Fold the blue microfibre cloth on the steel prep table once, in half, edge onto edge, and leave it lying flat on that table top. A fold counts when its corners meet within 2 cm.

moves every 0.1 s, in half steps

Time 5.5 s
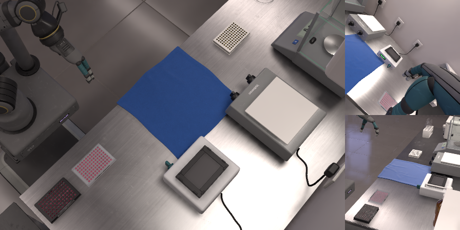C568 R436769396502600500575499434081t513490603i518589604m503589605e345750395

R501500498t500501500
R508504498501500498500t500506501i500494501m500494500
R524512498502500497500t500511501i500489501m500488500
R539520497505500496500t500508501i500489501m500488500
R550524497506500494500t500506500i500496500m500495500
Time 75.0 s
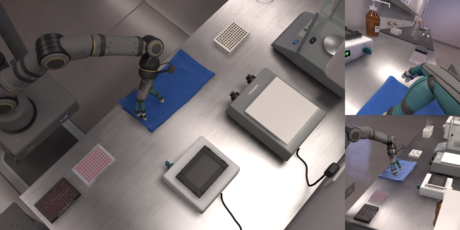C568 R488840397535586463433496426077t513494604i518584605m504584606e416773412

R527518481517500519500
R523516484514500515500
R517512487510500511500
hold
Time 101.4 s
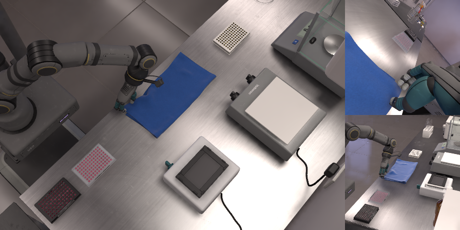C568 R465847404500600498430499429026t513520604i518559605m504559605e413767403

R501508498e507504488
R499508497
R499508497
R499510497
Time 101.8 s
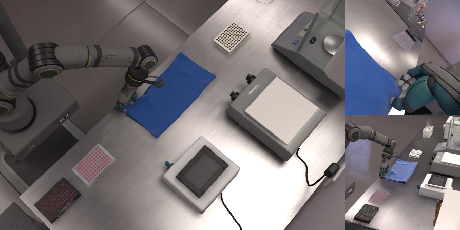C568 R465849404500600498430499429026t513520604i518559605m504559605e414767401

R499508497
R499498497
hold
hold
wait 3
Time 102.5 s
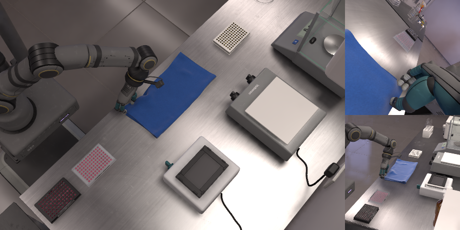C568 R465849404500600498430499429026t513520604i518559605m504559605e414767401

R500498500
R502494501t500499500
R503494502
R504496505
R503500502
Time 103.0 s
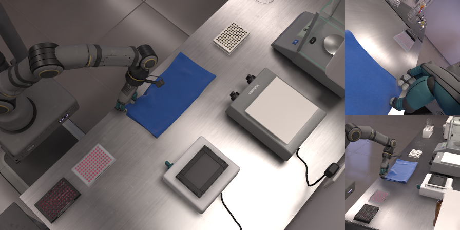C568 R466848404500600498430499429027t513519604i518559605m504559605e414768401

R502504501t500501500
hold
hold
R499502497
hold
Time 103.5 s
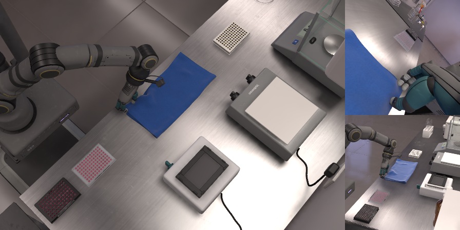C568 R466849405500600498430499429026t513520604i518559605m504559605e415768402

Rt500499500
hold
hold
hold
R498502499
hold
R498504499
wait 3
R501502498t500504500i500495500m500495500
R502502501
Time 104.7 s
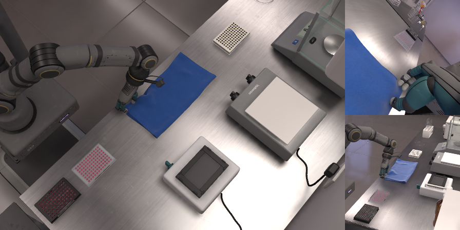C568 R466849405500600498430499429026t513520604i518558605m504558605e415768402

R503504502t500504500i500495500m500495500
R505504503t500504500i500495500m500495500
R505502503t500504500i500495500m500495500
R505502503i500495500
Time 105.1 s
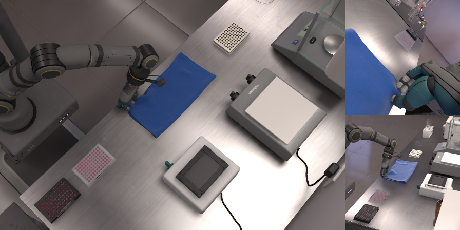C568 R467849405500600498430499429014t513525604i518552605m504551605e415769402

R502504504t500504500i500495500m500496500
R502504504t500504500i500495500m500496500
R502504504t500504500i500494500m500496500
Rt500504500i500494499m500496500
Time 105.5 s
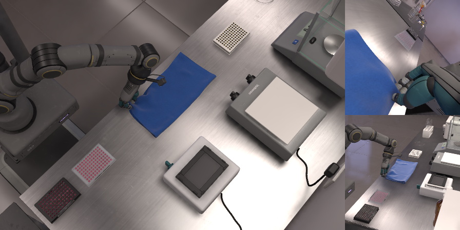C568 R467849406500600498430499429006t513529604i518547606m504546605e416769402

Rt500504500i500493499m500496500
Rt500505500i500493498m500495500
Rt500506500i500495499m500495500
R501504498t500502499i499499499m500494499
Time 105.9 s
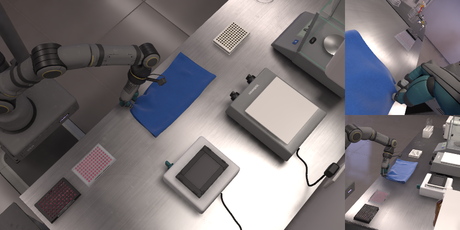C568 R467849406500600498429499429002t513529606i519544606m504543606e416770402

Rt500505499i499497499m500498499
R500504500t500510497i499493497m500496498
R500504500t501515496i499492497m500496498
Rt501516495i499492497
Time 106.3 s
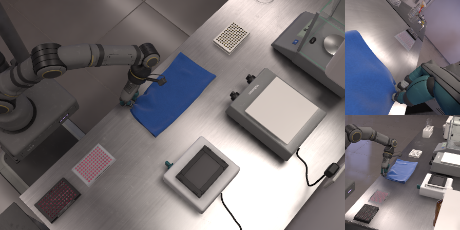C568 R467849406500600498430499429000t513529606i518542605m503542606e416770402

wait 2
R502494497500496500500t501519493i499490495m501495497
R507488495500494500500t502520493i499489495
R512480495499490497500
R515474495498488496500
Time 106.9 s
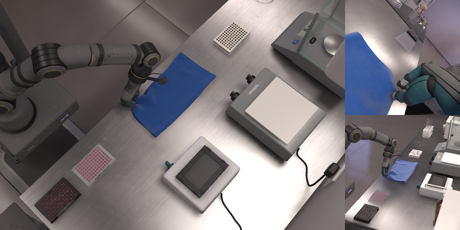C568 R468848406500600498431499427000t514531605i521542605m504541605e415769402

R517470494498486496500
R521468496498486496500t500519493m500494497
R524470495498486496500
R525470496498488496500
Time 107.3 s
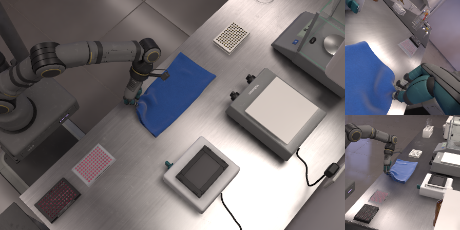C568 R471843405502600497437499422000t514531605i521542605m504541605e415769403

R524476495498488496500
R521480496498490496500
R514488496
R508492498498496499500
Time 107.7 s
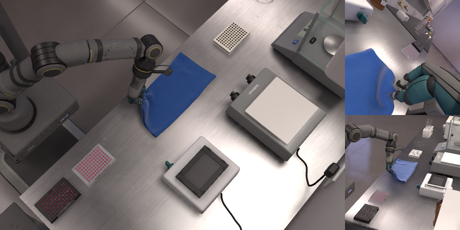C568 R475840405504600496441499419000t514531605i521542605m504541605e415769403

hold
hold
hold
R505496496501496498500
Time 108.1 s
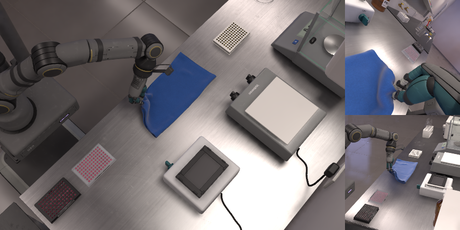C568 R475839405504600495442499418000t514531605i521542605m504541605e415769403

R510490494499492497500
R519486491498488496500
R525482489496486495500
R529480487497484494500
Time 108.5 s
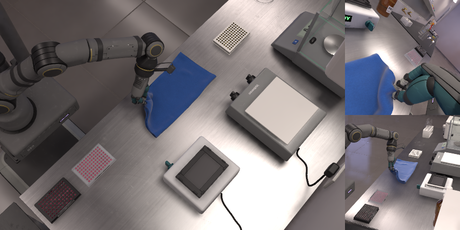C568 R479837404507600494447499415000t514531605i521542605m504540605e415769403

R530478485497482494500
R529478487497482494500
R529478487495482493500
R527480490497484494500
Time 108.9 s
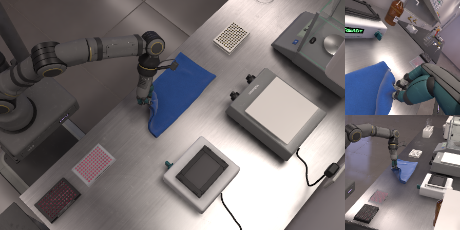C568 R483834402511599493456499410000t514531605i521542605m504540605e415769403

R522482490497486494500
R516488493
hold
hold
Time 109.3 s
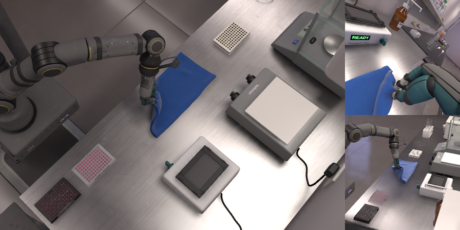C568 R486832401513599493460499408000t514531605i521542605m504540605e415769403

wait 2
R492502502502504501500
R484506504501506503500
R475512506502510504500
R471514506502512504500
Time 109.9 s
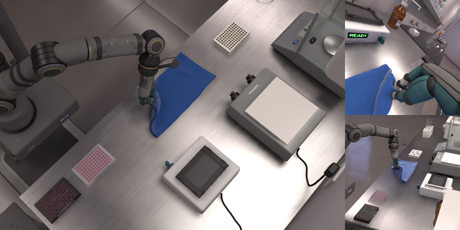C568 R484833402512599493458499409000t514531605i521542605m504540605e415769403

R467516509504516505500
R464516509504518505500
R463518511505518507500
R463520511505518507500
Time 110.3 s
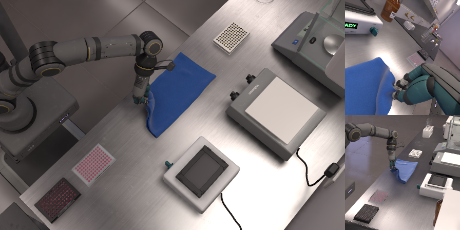C568 R480836403510599494451499413000t514531605i521542605m504540605e414768403

R464522509505520507500
R464524507505520507500
R465526505505520507500
R463526504505518507500
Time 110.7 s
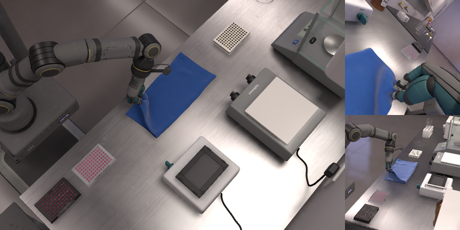C568 R473840405504600496441499419000t514531605i521542605m504540605e414768402

R467524501503518506500
R469522501504516505500
R472520500504514505500
R477518500504512505500
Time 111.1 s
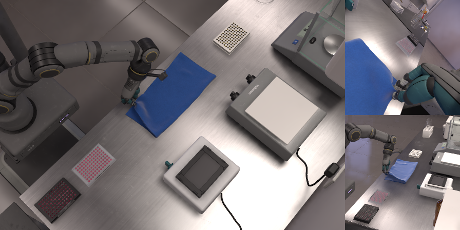C568 R469843406502600497435499424000t514531605i521542605m504540605e414767401

hold
hold
hold
hold
Ri498500500
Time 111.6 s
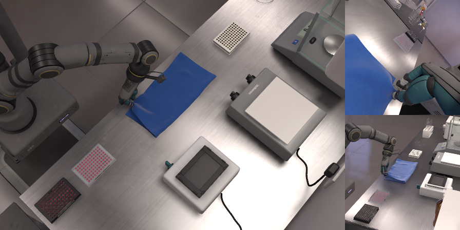C568 R467845406500600499431499427000t514531605i521542605m504540605e414768401

Ri500504501
hold
Ri499504500
Ri499504500
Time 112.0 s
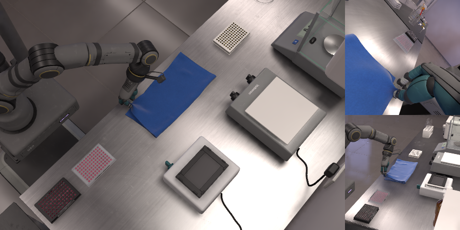C568 R467845406500600499431499427000t514534605i522547607m504542605e414768401

Ri499504500
Ri499504500
Ri499504500
Ri499504500
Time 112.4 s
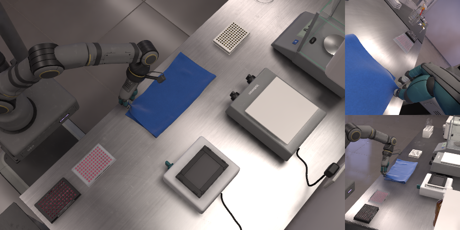C568 R467845406500600499431499427000t514537604i520554607m503543606e414768401

Ri498504500
Ri498504500
Ri498504500
Ri499504500
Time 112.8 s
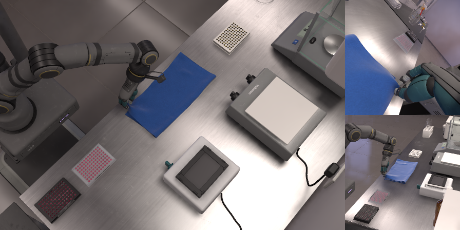C568 R467845406500600499431499427000t515539603i518559607m503543606e414768401

Ri499504499
Ri500504499
hold
Ri500504500
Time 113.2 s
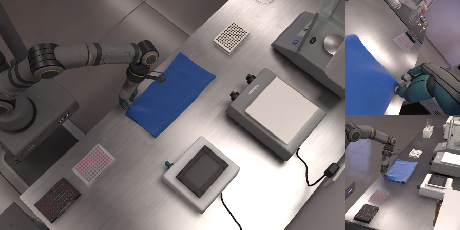C568 R467845406500600499431499427000t516541602i518563606m503543606e414768401

Ri500504499
Rt497492502i500492499m500498499
Ri500493499
Ri500495500
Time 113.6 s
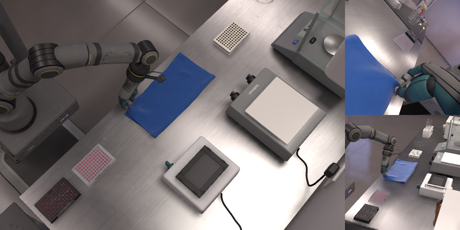C568 R467845406500600499431499427000t516541602i518562605m503542606e414768401

Rt496493502i500495500
hold
Ri500495500
Ri500495500
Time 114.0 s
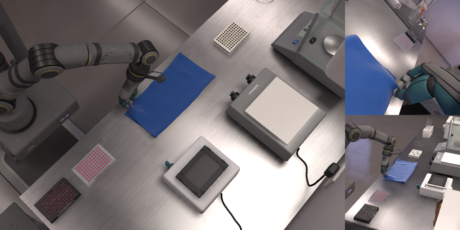C568 R467845406500600499431499427000t516536604i518556605m503541605e414768401

Ri500495500
Ri500495500
Ri500494500
Ri500494500
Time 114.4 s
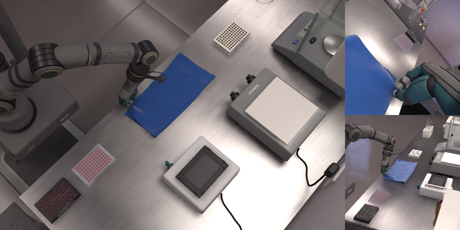C568 R467845406500600499431499427000t515534604i518551606m503541605e414768401

Ri500493499
Ri500493499
Rt498500500i500493499
Ri500493499
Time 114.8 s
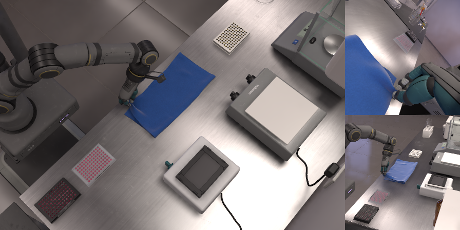C568 R467845406500600499431499427000t514531605i518546606m503541605e414768401

Ri500493498
Rt499506498i499495498m500499499
Rt500512496i499492497m500497499
Rt501518494i498489496m501495498
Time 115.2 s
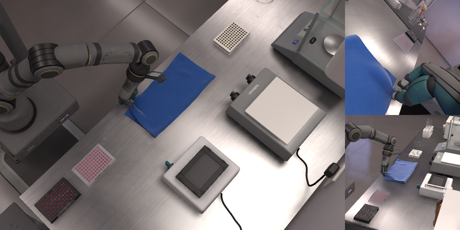C568 R467845406500600499431499427000t514531605i518544606m503541605e414768401

Rt501518493i498488495
hold
Ri499488495m500495497
hold
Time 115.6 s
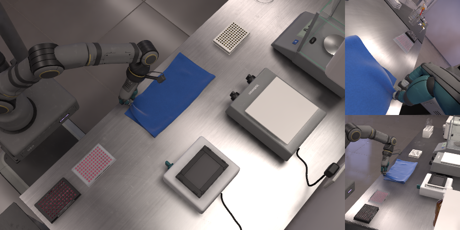C568 R467845406500600499431499427000t513531605i517544606m504540605e414768401

hold
R502496497
R507490495498498499500
R511486493498494499500
R516482493499492497500
